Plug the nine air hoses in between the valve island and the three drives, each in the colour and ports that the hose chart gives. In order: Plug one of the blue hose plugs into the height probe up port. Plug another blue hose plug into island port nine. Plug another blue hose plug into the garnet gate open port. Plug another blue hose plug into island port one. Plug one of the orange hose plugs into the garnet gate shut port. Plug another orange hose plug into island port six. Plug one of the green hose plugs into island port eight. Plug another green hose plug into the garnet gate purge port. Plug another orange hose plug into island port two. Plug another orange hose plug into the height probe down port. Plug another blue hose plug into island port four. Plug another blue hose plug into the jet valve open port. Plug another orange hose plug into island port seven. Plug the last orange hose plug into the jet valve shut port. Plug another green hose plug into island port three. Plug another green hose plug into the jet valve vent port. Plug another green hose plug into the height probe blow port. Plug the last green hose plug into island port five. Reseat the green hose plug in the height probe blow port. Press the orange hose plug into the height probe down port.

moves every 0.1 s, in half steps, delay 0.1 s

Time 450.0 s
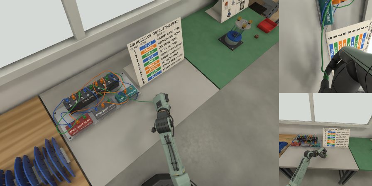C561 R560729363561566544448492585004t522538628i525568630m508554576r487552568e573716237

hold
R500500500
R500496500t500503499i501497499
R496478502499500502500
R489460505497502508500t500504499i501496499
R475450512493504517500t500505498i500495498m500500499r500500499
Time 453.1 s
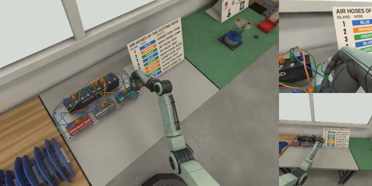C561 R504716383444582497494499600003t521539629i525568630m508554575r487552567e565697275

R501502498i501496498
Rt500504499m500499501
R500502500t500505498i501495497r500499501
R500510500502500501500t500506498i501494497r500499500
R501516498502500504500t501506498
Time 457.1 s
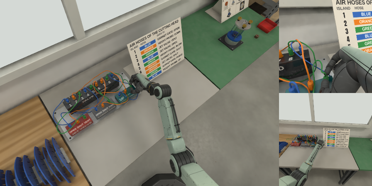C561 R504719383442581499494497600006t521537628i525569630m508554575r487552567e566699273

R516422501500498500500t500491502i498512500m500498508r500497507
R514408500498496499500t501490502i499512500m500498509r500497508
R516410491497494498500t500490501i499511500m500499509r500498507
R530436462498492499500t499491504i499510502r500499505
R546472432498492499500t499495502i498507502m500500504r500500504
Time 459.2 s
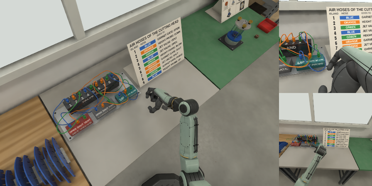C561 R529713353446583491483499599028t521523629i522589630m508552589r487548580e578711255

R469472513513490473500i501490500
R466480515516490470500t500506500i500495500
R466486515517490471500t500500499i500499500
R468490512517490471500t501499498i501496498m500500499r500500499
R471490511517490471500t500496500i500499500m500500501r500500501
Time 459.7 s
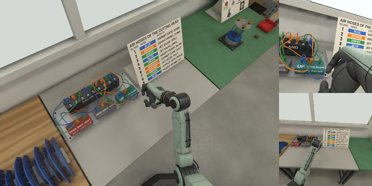C561 R522707357467594499474492596012t522534629i523578630m508552589r487548580e571707262

R472492510517490471500t500501500r500500501
R471492511517490471500t500504501i500501501r500500501
R472490510517490471500
R472490510517490471500t500504498i501495498m500500498r500500498
R473488511517490471500t499500500i500499500m500501500r500500499
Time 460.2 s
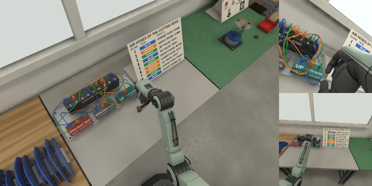C561 R516705361494599513461486591010t523535629i524577630m508552590r487548580e562704264

R474488509517490471500t500502499i500498499
R474490509517490471500t500500501i499502501r500500501
R474494509517490471500
R473498511517490471500
R473504511519490472500
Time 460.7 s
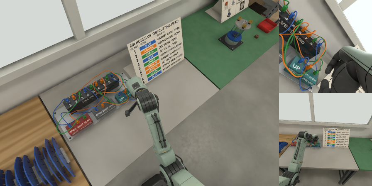C561 R510702364520593530448484584008t522537628i524575630m508553590r487548580e553702264

R473508511517490471500
R474512509517490471500
R474512509519490472500
R474516509517490471500
R476518508517490471500
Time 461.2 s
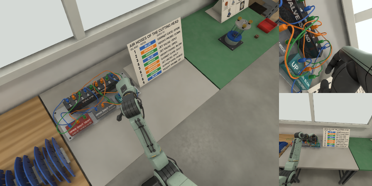C561 R504703368541578547437487576008t522537629i524576630m508553590r487548580e548701261

R476522510517490471500
R478524512517490471500
R480526515517488471500
R487532520517488471500
R497534522518490473500
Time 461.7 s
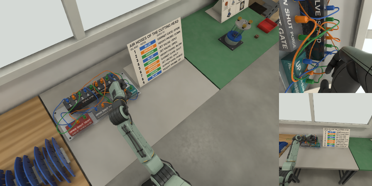C561 R498709373555555563427495568008t522537629i524576630m508553590r487548580e544702257

R504536522512492482500
R511532519506496492500
R509520511
hold
R500500500
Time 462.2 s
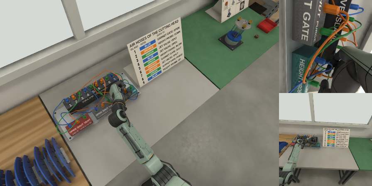C561 R499716378559541570423500564008t522537629i524576630m508553590r487548580e545703256

hold
Rt500502500i500499500
Rt500505500i501495500
hold
Ri501495500
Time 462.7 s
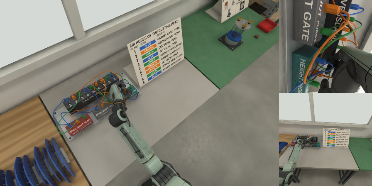C561 R499716378558541570423500564004t522540629i524573630m508553590r487548580e546703256

Rt500502500i500495500
R502500501t500502500
Rt500503500i500498500
Rt500500499i500499499
Rt500504497i501494497m500499497r500500498
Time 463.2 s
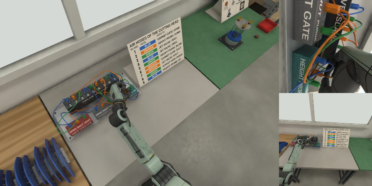C561 R499716378558541570423500564000t522543629i525568631m508553590r487548580e546703256

Rt500502500i500500501m500499500r499500500
Rt500503499i500498499m500500499r500500499
Rt501506498i501496498m500500497r500500497
R500502500i501494497
Rt501504498i501496498m500500496r500500496
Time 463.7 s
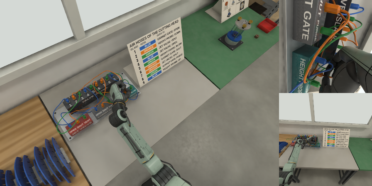C561 R499716378558541570423500564000t523546627i525565629m508552587r487549577e546703256

R498504499t500502499i500497499m500500496r500500497
Rt500500501i500499500m500500496r500500497
R500504500m500500496r500501497
R500508500m500500499
R502512501i500499500m500500501r500501500
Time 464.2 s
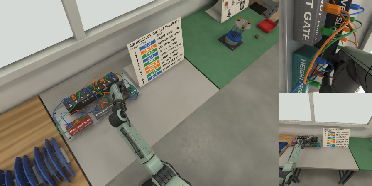C561 R499717378558541570423500564000t522546628i525565630m508552581r486549572e546703256

R502516501m500500503r500500502
R502520501t500500501i500499500m500500503r500500503
R502524501m499500503r500499503
R503528502i500500501m499500503r500499503
Rm500500503
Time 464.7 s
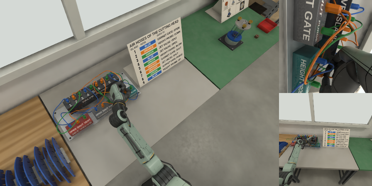C561 R499717379558540571423499564000t522546629i525565630m508552584r487549575e546703256

Rr500500502
R502516501m500500502
R501508498
R500506500r500500501
hold
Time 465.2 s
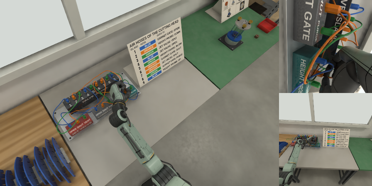C561 R499717378558541570423499564000t522545629i525566631m508552587r487549578e546703256

hold
R503504499
Rm500500501
R502502501t500495501i499505501r500500501
R500500500t500484502i498517501m500500502
R500498500t500479502i497522501r500500501
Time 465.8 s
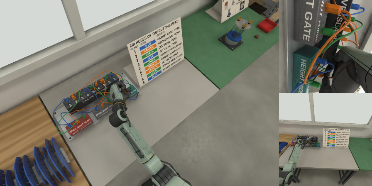C561 R499717378558541570423500564000t522545629i525567631m508552588r487549578e546703256

R497494498t500482501i498519500r500500501
R492480490t500489500
R487466484i499504500
R483446479
R481428478500502500500
